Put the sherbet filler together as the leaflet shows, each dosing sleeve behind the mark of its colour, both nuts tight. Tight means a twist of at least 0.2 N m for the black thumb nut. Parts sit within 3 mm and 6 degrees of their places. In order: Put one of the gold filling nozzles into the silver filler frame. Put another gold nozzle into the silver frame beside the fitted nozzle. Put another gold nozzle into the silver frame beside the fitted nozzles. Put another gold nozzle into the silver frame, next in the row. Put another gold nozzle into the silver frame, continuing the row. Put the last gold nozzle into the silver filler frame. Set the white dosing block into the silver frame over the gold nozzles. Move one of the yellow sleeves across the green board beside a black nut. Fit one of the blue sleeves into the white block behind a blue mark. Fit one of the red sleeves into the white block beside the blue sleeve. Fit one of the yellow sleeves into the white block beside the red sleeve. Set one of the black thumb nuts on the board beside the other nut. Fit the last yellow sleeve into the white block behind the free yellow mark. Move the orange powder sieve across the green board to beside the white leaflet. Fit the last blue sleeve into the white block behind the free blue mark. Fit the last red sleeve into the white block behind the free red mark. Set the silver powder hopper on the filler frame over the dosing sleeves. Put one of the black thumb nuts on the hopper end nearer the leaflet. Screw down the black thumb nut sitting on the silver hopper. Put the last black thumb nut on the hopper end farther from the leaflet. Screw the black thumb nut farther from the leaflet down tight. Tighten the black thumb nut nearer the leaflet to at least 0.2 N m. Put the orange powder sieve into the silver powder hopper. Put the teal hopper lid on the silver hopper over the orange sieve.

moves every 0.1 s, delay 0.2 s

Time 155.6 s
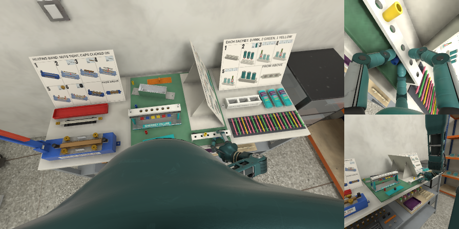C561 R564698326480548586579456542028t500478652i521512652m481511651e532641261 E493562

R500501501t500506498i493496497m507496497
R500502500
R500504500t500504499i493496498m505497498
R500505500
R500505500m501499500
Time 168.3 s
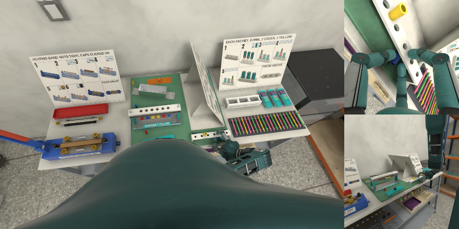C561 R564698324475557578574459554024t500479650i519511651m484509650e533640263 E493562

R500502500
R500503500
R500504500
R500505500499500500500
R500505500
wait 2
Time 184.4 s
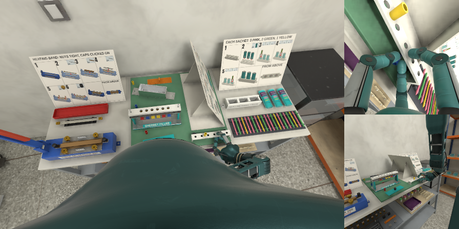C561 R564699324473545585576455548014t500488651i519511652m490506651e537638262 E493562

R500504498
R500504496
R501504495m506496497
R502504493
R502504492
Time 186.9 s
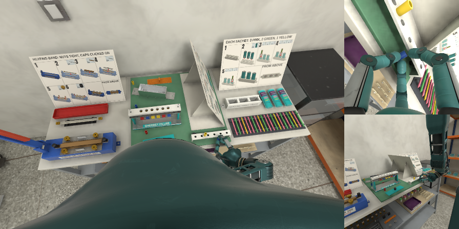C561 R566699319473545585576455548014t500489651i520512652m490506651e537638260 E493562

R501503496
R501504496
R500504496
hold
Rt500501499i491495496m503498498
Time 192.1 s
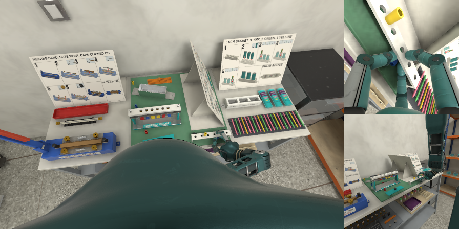C561 R563697326473550583574456551016t500485651i515508651m486508650e535639263 E493562

R500500501500500500500
R500499502t500497501
Ri497498500
hold
hold
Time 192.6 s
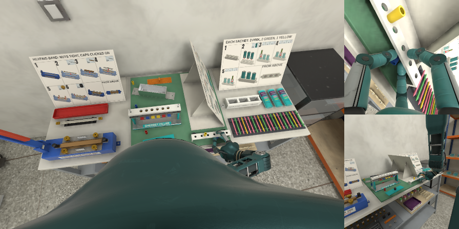C561 R563697325473549583574456550021t500481652i517510653m484509652e535639263 E493562

R500501500
R500503500
R499505500i498499499
R499506500i497498499
R499506500
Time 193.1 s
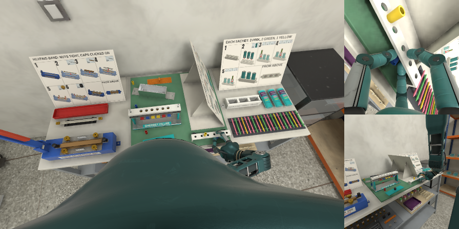C561 R564698325473549583574456550021t500481653i517510653m484509652e535639263 E493562

R499506500i494497498
Ri493496498
Ri491495497
Ri490494497
hold
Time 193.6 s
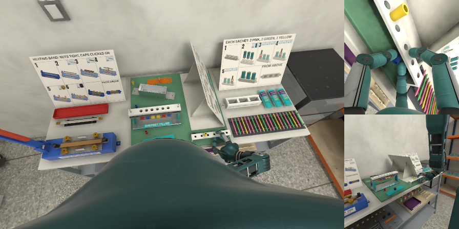C561 R564699325473548583574456550024t500481653i521512654m484509652e536639263 E493562

Ri488493496
R498505501
R498506501i487492495
R497507501i486492495
R497508502i485491494
R496508502
Ri483490494
Ri483490493
Ri482490493
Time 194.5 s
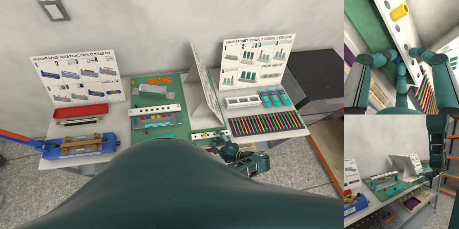C561 R564699326473547584574455550024t500481653i521512654m484509652e536639264 E493562

Ri481489492
Rt500503500i489494496m502499500
Rt500505500i495497498m504497500
R497509502t500505500i496498499
Rt500505500i497498499m505497500
Rt500502498i492496497m503498498
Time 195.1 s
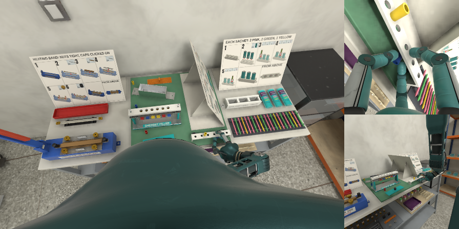C561 R564699325473547584574455550022t500484653i522513654m486508653e536639264 E493562

Rt500505497i488493496m507496496
hold
Rm506497497
Rm506497497
hold
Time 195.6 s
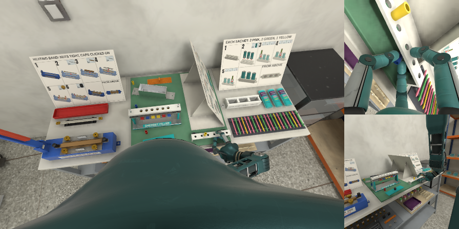C561 R564699325473548584574455550021t500486652i523513653m487507652e536639264 E493562

hold
Rm507498497
Rm507498497
Rm507498497
Rm507498497
Rm507498497
R497504502m507498497
R498502501m507499497
R499501501m507499497
R500500500i490494497m507498497
R500500500m507498497
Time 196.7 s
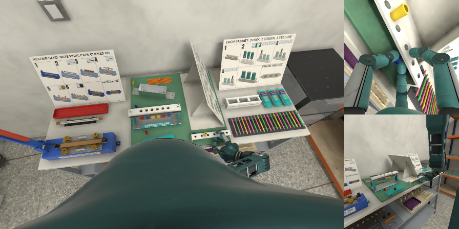C561 R564699325473548583574456550019t500486652i521512653m487507652e536639263 E493562

R500500499m507498496
R500501497m507498496
R500501495m507498497
R500501494m507498497
R500501493m507498497
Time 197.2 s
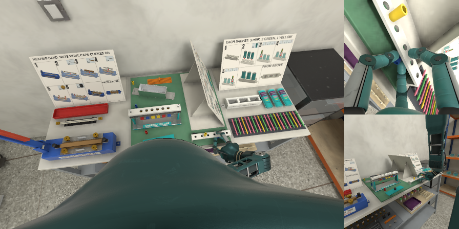C561 R564698324473549583574456550018t500486652i520511653m487507652e535639263 E493562

R501502493m507498497
R501502493m507498497
R501502493m507498497
R501502494m507498497
R500502496m507498497
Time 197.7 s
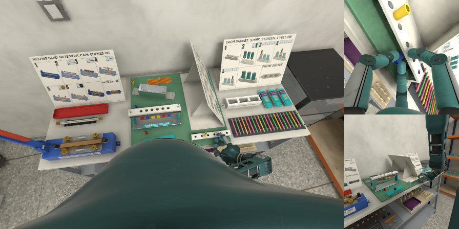C561 R564698322473549583574456550018t500486652i519511653m487507652e535639262 E493562

Rm507498497
Rm507498497
Rm507498497
Rm507498497
R500501497m507498497
R500502495m507498497
R500502493m507498497
R500503493m507498497
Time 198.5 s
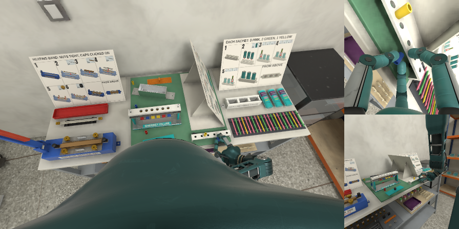C561 R565698320473549583574456550018t500486652i519511653m487507652e535639261 E493562

R501503494
R501503495
R500502496m507498497
Rm507498497
hold
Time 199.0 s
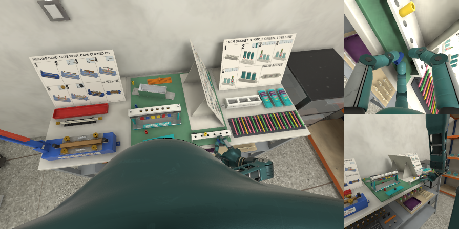C561 R565698318473549583574456550018t500486652i520512654m487507652e535639260 E493562

Rt500503498i500500499m504499498
Rt500502499i502501501m503499499
Rm503499499
Rt500503499i501500500m504499498
Rt500504498i499499499m506498497
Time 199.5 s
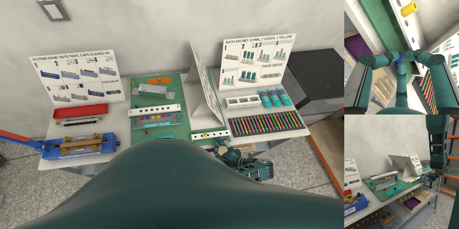C561 R565699317473549583574456551014t500485652i514508650m487508652e535640260 E493562

Rt500505498i498499499m507497497
Rm507497497
Rm507498497
Rm507498497
hold
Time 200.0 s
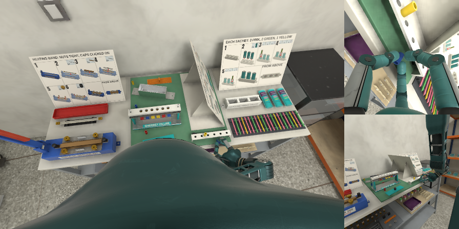C561 R565699317473549583574456551012t500486652i512507650m487507652e535640260 E493562

R500499500
R501495500
R501492500501499498500
R501493501504496492500
R498496500506492485500
R493496497506486477500m507498497
R487495494504482472500i499499500m508497497
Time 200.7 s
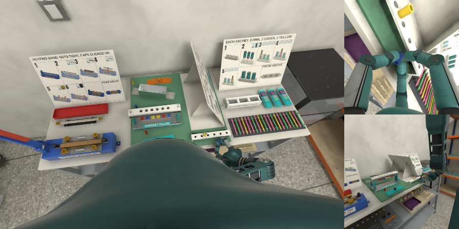C561 R565697317473549583571452551012t500486652i512507650m487507652e533640259 E493562

R482491493501479470500t500506498i498499499m509496496
R478488492498477471500t500507497i496498498m510496495
R476486493496476472500t500508496i496497497m512495494
R475485494494476473500t500509495i495497497m513494493
R473484497494476474500t500510495i496497498m514494492
